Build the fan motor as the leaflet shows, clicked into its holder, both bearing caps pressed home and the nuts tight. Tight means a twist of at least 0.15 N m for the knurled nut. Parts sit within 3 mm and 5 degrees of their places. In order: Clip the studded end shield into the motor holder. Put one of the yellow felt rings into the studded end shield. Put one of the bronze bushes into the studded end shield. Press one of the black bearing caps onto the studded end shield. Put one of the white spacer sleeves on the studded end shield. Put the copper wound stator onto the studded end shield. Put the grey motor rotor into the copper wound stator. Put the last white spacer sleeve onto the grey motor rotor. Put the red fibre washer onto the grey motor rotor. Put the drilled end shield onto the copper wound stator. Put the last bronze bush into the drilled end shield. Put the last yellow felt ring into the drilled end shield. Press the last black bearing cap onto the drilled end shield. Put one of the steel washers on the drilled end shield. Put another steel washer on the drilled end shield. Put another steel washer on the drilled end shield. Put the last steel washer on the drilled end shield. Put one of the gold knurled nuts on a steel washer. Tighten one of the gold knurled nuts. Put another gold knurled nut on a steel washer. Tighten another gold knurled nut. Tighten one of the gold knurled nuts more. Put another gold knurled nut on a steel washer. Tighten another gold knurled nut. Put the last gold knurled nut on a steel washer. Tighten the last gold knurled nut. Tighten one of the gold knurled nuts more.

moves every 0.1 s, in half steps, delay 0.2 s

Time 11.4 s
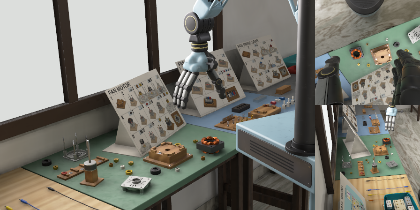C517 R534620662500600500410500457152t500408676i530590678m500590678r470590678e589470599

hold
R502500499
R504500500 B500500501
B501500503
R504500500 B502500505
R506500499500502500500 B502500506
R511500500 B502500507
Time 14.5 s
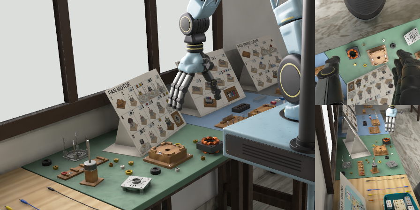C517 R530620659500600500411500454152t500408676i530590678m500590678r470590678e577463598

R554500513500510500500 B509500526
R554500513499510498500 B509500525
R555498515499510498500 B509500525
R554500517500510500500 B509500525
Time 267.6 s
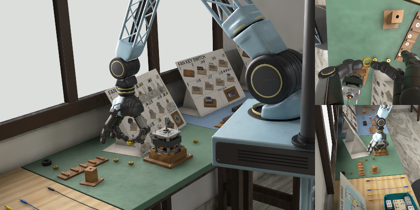C517 R469647643500600500414500551018t500477658i530600673m500518660r470600674e519480608

R546436538500510500500
R554446541499510498500
R558456546499510498500
R563474551499510498500
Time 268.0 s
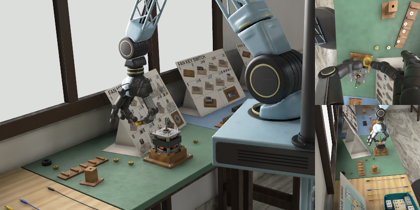C517 R479633651500600500418500558018t500477658i530600673m500518660r470600674e532472605

R566488553499510498500
R569502554500510500500
R566508553500508500500
R549516541500506500500
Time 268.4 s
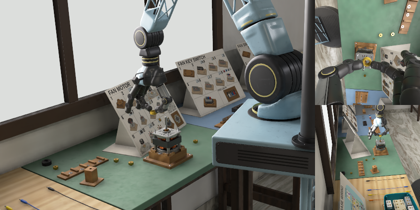C517 R493630663500600500423500564018t500477658i530600673m500518660r470600674e540470608

R529520524
R512516508
hold
R500498500
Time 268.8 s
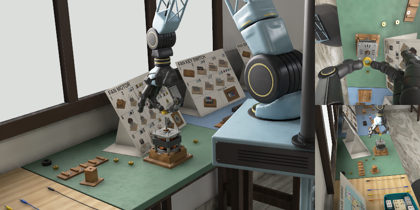C517 R501633669500600500424500566018t500477658i530600673m500518660r470600674e541471613

hold
hold
R500500500
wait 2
R500506500
R499512503
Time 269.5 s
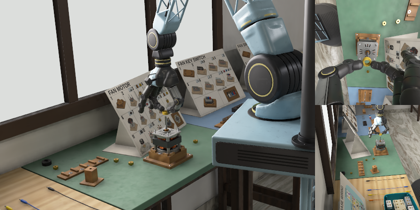C517 R501633669500600500424500566018t500477658i530600673m500518660r470600674e541471613

R499520503
R501524502
R500528500
R500526500
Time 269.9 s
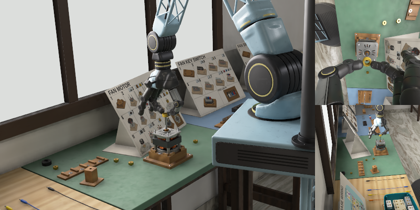C517 R501637669500600500424500566018t500477658i530600673m500518660r470600674e540473615

R500526500
R500528500
R500528500
R500526500
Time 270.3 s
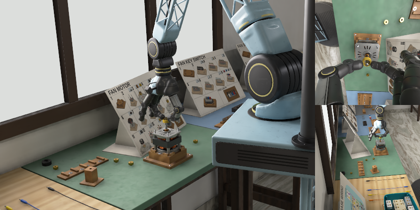C517 R501643669500600500424500566018t500477658i530600673m500518660r470600674e537476619

R501520497
R500514500
hold
R500502500
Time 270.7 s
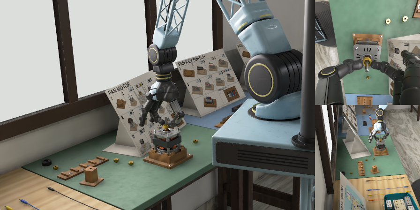C517 R501648669500600500424500566018t500477658i530600673m500518660r470600674e535479621

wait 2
R500502500
R500504500
R499504498
R499504498
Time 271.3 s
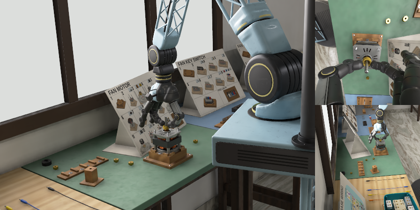C517 R501648669500600500424500566018t500477658i530600673m500518660r470600674e535479622

R502504499
R500506500t500503499m500494497
hold
R500504500
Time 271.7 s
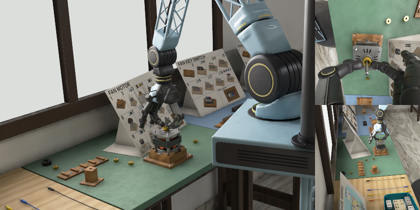C517 R501649669500600500424500566018t500477658i530600673m500518660r470600674e534480622

hold
Rt500503499m500495498
Rt500502499i500504498m500497498r500504498
Ri500506497r500506496
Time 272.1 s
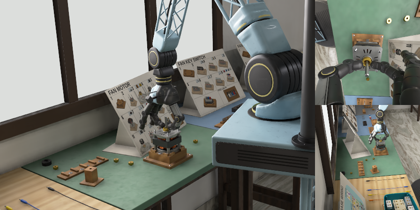C517 R501650669500600500424500566018t500477658i530600673m500518660r470600674e534480623

Ri500507496r500507496
Ri500506497r500506497
hold
hold
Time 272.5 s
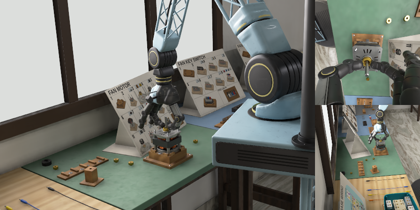C517 R501650669500600500424500566018t500477658i530606670m500518660r470607670e534480623

R500502500i500501499m500497499r500501499
hold
R500504500
hold
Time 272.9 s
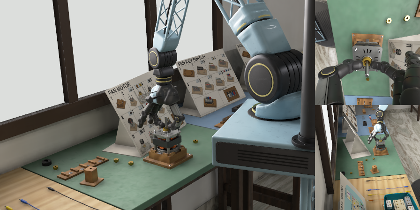C517 R501650669500600500424500566018t500477658i530609668m500518660r470610669e534480623

R500504500
hold
hold
hold
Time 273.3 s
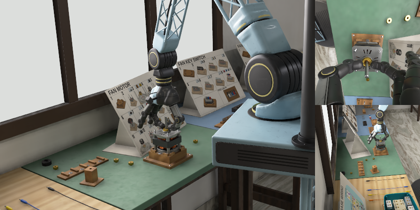C517 R501651669500600500424500566018t500477658i530610668m500518660r470610668e533481623

Rt500501499m500498499
Rt500501500m500499500
Rt500499500m500501500
hold
Rt500498500m500502500
Rt500496500i500507496m500506500r500506495
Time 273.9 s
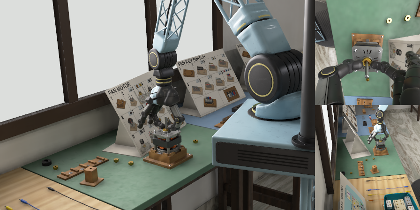C517 R501651669500600500424500566019t500476658i530610668m500518660r470610668e533481623

Rt500493500i500510493m500509500r500510492
Rt500491499i500510492m500511500r500511492
hold
Rt500496500i500508493m500505500r500505496
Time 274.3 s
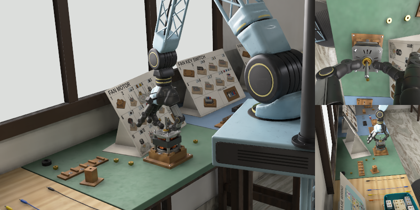C517 R501651669500600500424500566034t500470658i530618663m500527660r470619661e533481623

hold
Ri500505496
Ri500503497
Ri500501499
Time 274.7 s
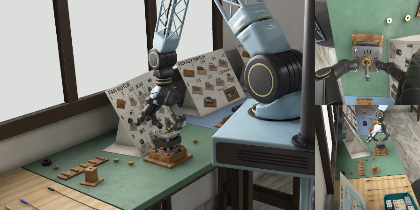C517 R501651669500600500424500566042t500466658i530623658m500532660r470624657e533481623

hold
hold
R500492500
R499480498
R500464500
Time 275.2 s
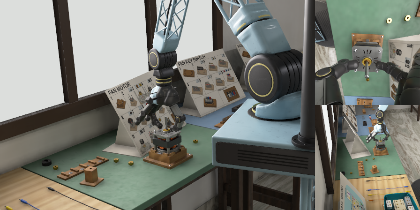C517 R501651669500600500424500566043t500466658i530625657m500532660r470624657e534480623

R500450500
R500440500
R500438500
R500446500
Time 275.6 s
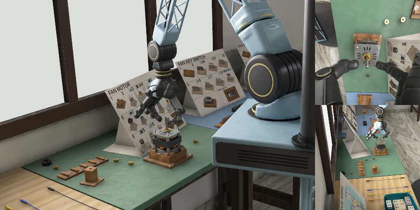C517 R501641669500600500424500566042t500466658i530625657m500532660r470624657e538475617

R500460500
R500474500
hold
hold
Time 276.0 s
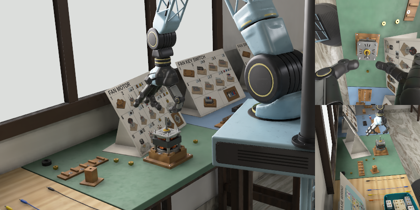C517 R500631669500600500424500566043t500466658i530625657m500532660r470624657e542470611

hold
hold
hold
R479498492500492500500
R456496485502482499500
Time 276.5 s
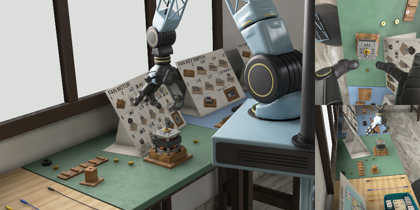C517 R500631669500600500424500566043t500466658i530625657m500532660r470624657e542470611

R431494479504474498500
R414494475504468498500
R406496477504464498500
R403498476504462498500
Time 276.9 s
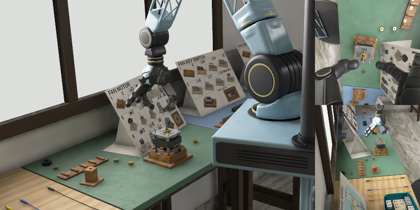C517 R490630665501600502416500554043t500466658i530625657m500532660r470624657e537471610

R405502479505464498500
R407506483506464499500
R409512489504464500500
R414516495505464502500
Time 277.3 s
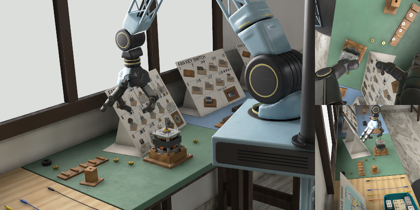C517 R466630661502600506403500525043t500466658i530625657m500532660r470624657e527476609

R417522500506464504500
R415524501506462504500
R416524503505464502500
R416524503507464501500
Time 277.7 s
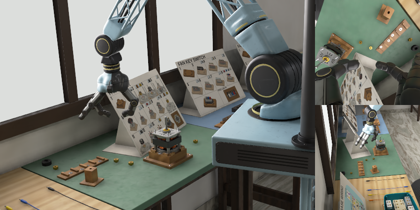C517 R450634660499600509400499501043t500466658i530625657m500532660r470624657e517483612

R418526502508464503500
R418526502506464504500
R417526505506464504500
R417526505506464504500
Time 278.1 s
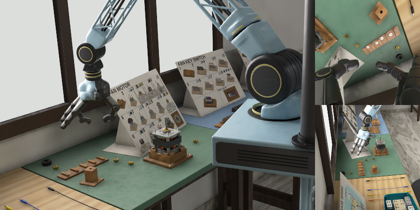C517 R432640661496599512403499474043t500466658i530625657m500532660r470624657e508492616

R418526502506464504500
R419526501506464504500
R423530504506464504500
R426536507506464504500
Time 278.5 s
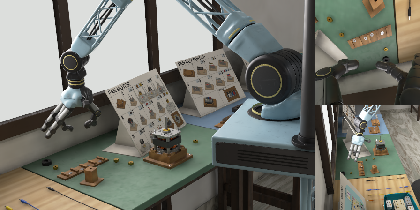C517 R414645662491599514414500449043t500466658i530625657m500532660r470624657e500502620

R426546512504474505500
R425558514503482503500
R426568516501486502500
R434572519501488502500
